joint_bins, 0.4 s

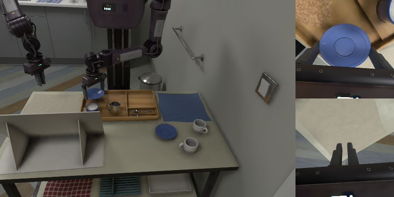R joints 90 93 -121 124 -64 -17 57, 286 -377 163, 0 0 -100, 87 -49 0, 11. L joints 0 -1 -66 90 -10 -90 -58, 218 -131 55, 0 0 -100, 73 -69 0, 108. Torso joints 900. Base. Camera 1239 42 758, -81 11 -58, 8 99 7

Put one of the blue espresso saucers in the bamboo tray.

128 128 128 128 128 128 128 26 129 128 127 122 128 134 129 237 128 128 128 128
